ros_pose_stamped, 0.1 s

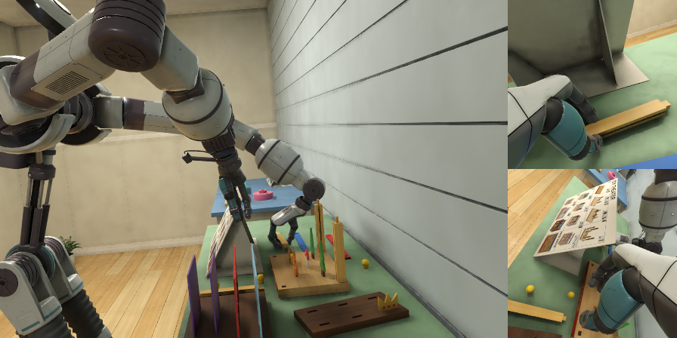R 544 -64 994, 13 -19 -97, 25 96 -15, 48, tips 22 24 154, 30 92 155, 5 92 155. L 703 317 786, -4 27 -96, 99 13 0, 19, tips 21 -37 152, 30 -76 154, 6 -77 154. Base. Camera 555 -1224 1252, 4 99 -11, 100 -5 -9
right_pose: {position: {x: 0.5440, y: -0.0642, z: 0.9942}, orientation: {x: 0.120, y: 0.986, z: -0.087, w: 0.078}}
right_gripper: {position: 0.0479}
right_thumb: {thumb_x: 0.0216, thumb_y: 0.0237, thumb_z: 0.1535}
right_index: {index_x: 0.0296, index_y: 0.0920, index_z: 0.1548}
right_middle: {middle_x: 0.0054, middle_y: 0.0919, middle_z: 0.1549}
left_pose: {position: {x: 0.7029, y: 0.3167, z: 0.7860}, orientation: {x: -0.653, y: -0.744, z: -0.091, w: 0.104}}
left_gripper: {position: 0.0188}
left_thumb: {thumb_x: 0.0215, thumb_y: -0.0370, thumb_z: 0.1524}
left_index: {index_x: 0.0303, index_y: -0.0757, index_z: 0.1544}
left_middle: {middle_x: 0.0057, middle_y: -0.0767, middle_z: 0.1540}
base: {forward: 0.0000, left: 0.0000, turn_left: 0.000}

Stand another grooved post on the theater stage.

right_gripper: {position: 0.0483}
right_thumb: {thumb_x: 0.0217, thumb_y: 0.0235, thumb_z: 0.1536}
left_pose: {position: {x: 0.7039, y: 0.3170, z: 0.8018}, orientation: {x: -0.655, y: -0.746, z: -0.078, w: 0.094}}
left_gripper: {position: 0.0042}
left_thumb: {thumb_x: 0.0226, thumb_y: -0.0529, thumb_z: 0.1479}
left_index: {index_x: 0.0299, index_y: -0.0654, index_z: 0.1511}
left_middle: {middle_x: 0.0059, middle_y: -0.0717, middle_z: 0.1521}
base: {forward: 0.0000, left: -0.0001, turn_left: 0.000}
